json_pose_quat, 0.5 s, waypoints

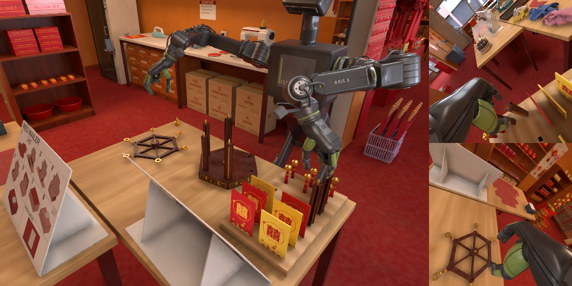R 522 -399 244, 1 1 -100, 86 -51 0, 52, tips 15 13 124, 24 81 126, 6 80 125, -10 40 66, -21 39 59. L 545 325 196, 0 0 -100, -5 -100 0, 24, tips 15 -19 124, 15 -74 126, 6 -43 74, -10 -40 66, -21 -39 60. Base. Camera 1169 531 626, -63 -59 -50, -68 73 0
{"right": {"position": [0.522, -0.399, 0.244], "rotation": [0.001, -0.868, -0.496, -0.006], "gripper": 0.052, "thumb": [0.015, 0.013, 0.124], "index": [0.024, 0.081, 0.126], "middle": [0.006, 0.080, 0.125], "ring": [-0.010, 0.040, 0.066], "little": [-0.021, 0.039, 0.059]}, "left": {"position": [0.545, 0.325, 0.196], "rotation": [0.002, 1.000, -0.026, -0.001], "gripper": 0.024, "thumb": [0.015, -0.019, 0.124], "index": [0.015, -0.074, 0.126], "middle": [0.006, -0.043, 0.074], "ring": [-0.010, -0.040, 0.066], "little": [-0.021, -0.039, 0.060]}, "base": [0.000, 0.000, 0.000]}

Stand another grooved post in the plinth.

{"right": {"middle": [0.006, 0.081, 0.125]}, "left": {"position": [0.545, 0.336, 0.142], "rotation": [-0.002, 1.000, -0.012, 0.001]}}
